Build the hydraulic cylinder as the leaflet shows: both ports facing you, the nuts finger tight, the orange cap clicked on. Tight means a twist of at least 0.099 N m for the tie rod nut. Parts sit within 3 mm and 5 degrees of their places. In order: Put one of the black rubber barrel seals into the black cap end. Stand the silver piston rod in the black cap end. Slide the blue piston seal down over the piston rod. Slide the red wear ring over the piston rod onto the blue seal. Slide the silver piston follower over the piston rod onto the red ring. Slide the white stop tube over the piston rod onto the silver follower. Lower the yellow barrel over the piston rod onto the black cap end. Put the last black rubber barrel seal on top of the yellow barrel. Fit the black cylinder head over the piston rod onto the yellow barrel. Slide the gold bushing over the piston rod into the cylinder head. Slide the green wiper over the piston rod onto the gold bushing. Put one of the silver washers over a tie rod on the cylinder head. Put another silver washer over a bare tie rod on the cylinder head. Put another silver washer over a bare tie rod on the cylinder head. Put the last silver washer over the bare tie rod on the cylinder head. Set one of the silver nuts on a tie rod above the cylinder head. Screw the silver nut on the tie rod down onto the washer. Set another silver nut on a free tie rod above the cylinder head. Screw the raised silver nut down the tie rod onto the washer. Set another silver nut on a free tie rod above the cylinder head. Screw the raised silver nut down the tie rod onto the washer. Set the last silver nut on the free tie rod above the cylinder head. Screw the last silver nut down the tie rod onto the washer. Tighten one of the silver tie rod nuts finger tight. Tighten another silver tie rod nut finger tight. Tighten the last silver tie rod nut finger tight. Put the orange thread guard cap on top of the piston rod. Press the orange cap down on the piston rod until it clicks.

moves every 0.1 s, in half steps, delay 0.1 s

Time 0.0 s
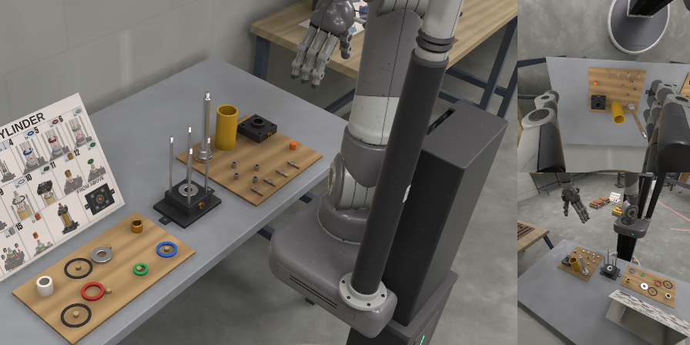C538 R565692613499600500437500422152t500408676i530590678m500590678r470590678e572601517

hold
R500496500
R500484500e500484500
R500468500e500466500
R500454500e500458500
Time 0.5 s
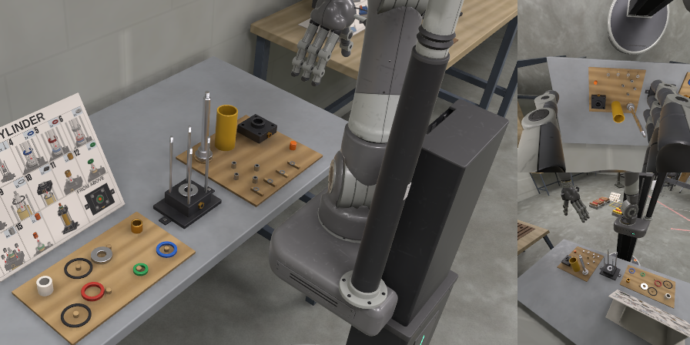C538 R564689613499600500437500422152t500408676i530590678m500590678r470590678e572600517

R500450500e500460497
R500456500e500460500
R498460499e500460500
R500460500e500460500
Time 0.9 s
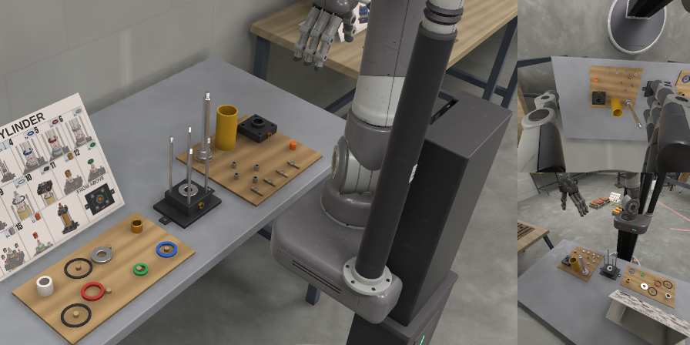C538 R565679613499600500437500422152t500408676i530590678m500590678r470590678e572591517

R500460500e500460500
R500460500e500460500
R500462500e500460500
R500470500e500460503
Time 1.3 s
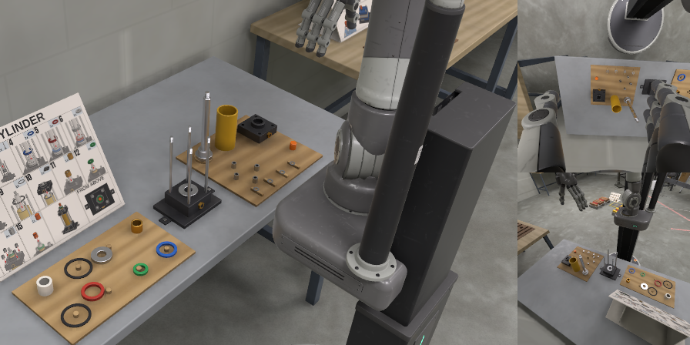C538 R564670613499600500437500422152t500408676i530590678m500590678r470590678e572582517

R500486500e500474503
hold
hold
hold
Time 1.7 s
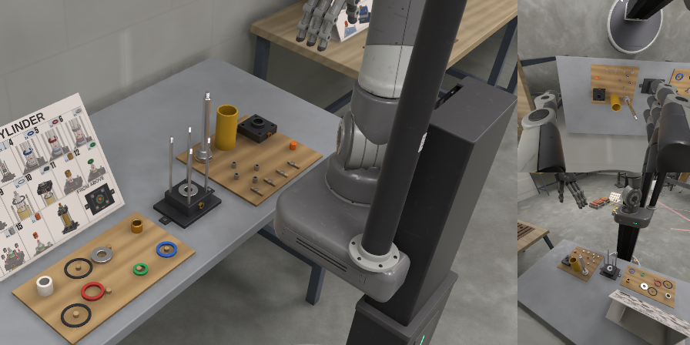C538 R564667613499600500437500422152t500408676i530590678m500590678r470590678e573576517

hold
hold
B493500500
B478500500
B463500500
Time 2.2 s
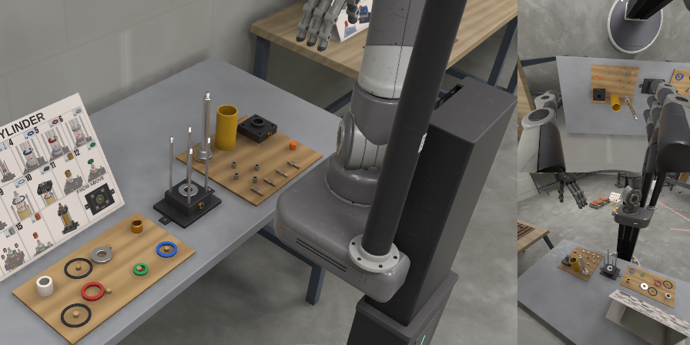C538 R565667613499600500437500422152t500408676i530590678m500590678r470590678e573576516

B456500500
B457500500
B466500500
B481500500
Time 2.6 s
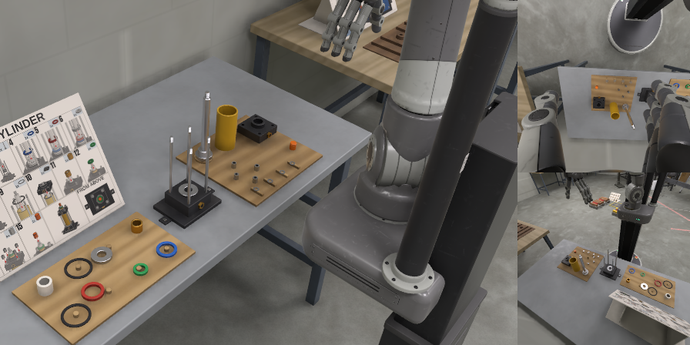C538 R580667601499600500437500422152t500408676i530590678m500590678r470590678e587576505

hold
hold
hold
hold
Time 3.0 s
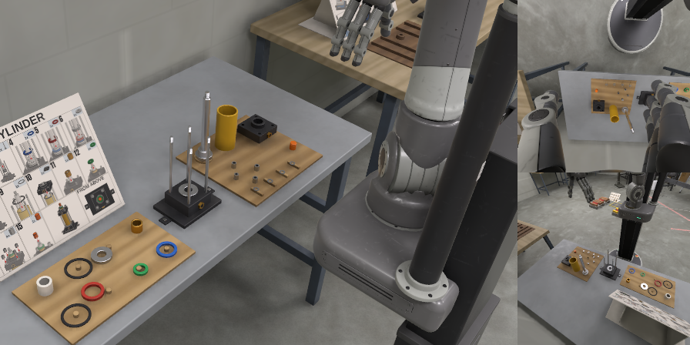C538 R583667598499600500437500422152t500408676i530590678m500590678r470590678e591576502

hold
hold
hold
hold
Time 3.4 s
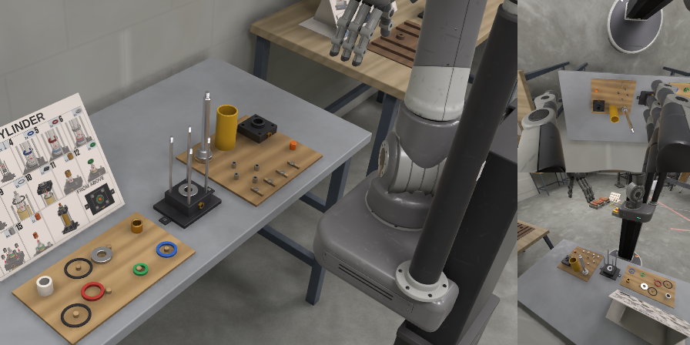C538 R583667598499600500437500422152t500408676i530590678m500590678r470590678e591576502

hold
Ri500507497r500507497
Ri500517491r500517491
Ri500523487r500523487
Ri500522486r500522486
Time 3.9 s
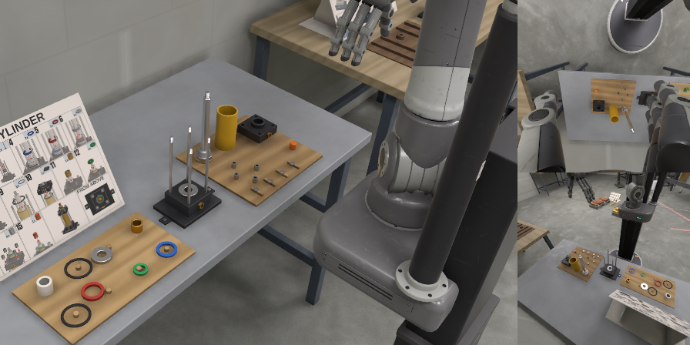C538 R583667598499600500437500422152t500408676i530597675m500590678r470597675e591576502

Ri500516489r500516489
Ri500511492r500511492
Ri500507494r500507494
hold
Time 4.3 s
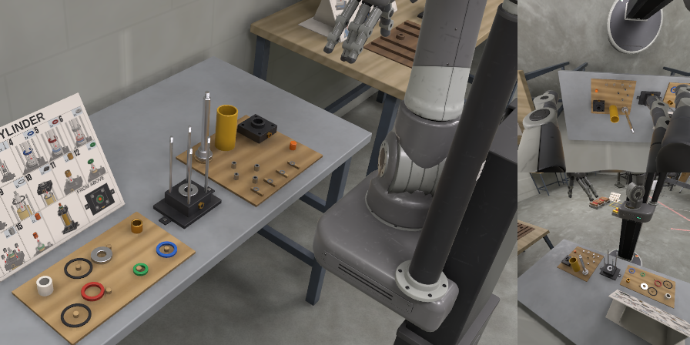C538 R583667598499600500437500422152t500407676i530621660m500590678r470621660e591576502

R497500497t500501500m500499500
R486498489t500504502i500499501m500494503r500499501
R470500476500502500500t500503500i500501500m500497500r500501500
R451516458500504500500t500507503i500498502m500489504r500498502
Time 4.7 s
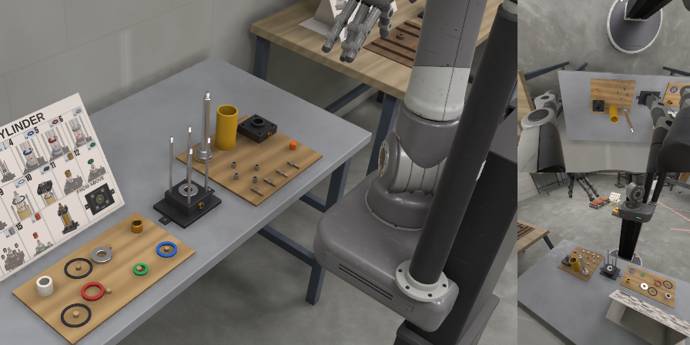C538 R582667597499600500437500422152t500408676i530624657m500589679r470624657e591576501

R436536446500504500500t500515505i500493506m500475506r500493506
R430544441500506500500t500502499i500501499m500500498r500501499
R428546439500506500500
R429546438500504500500t500496496m500511495
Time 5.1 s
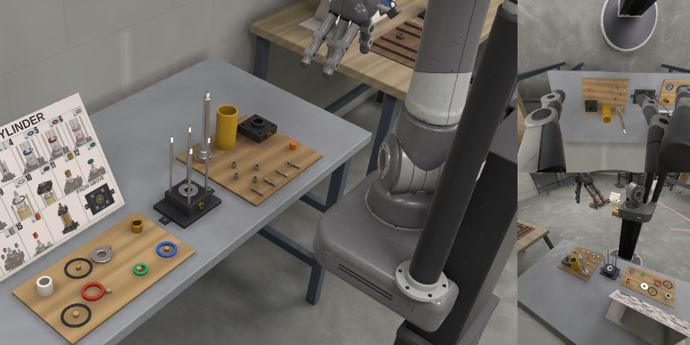C538 R569674586499600501434500425129t500419680i530621660m500571683r470621660e590575494

R429546438499504502500t500500498m500502498
R431548439499504502500t500503499m500497499
R430548441499506502500t500506499m500497499
R428546442499506502500m500496500
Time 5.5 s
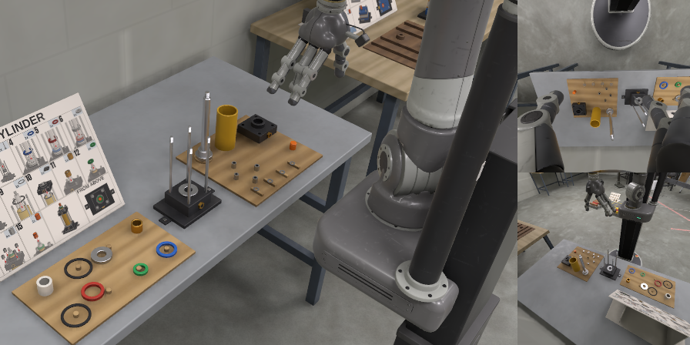C538 R553685572500600500431500427140t500417676i530625657m500580679r470625657e589575490

R428546439500504503500m500495500
R429546438500504503500t500502500m500495500
R428546437499504502500t500502500m500495500
R425546440500504500500t500503500m500495500
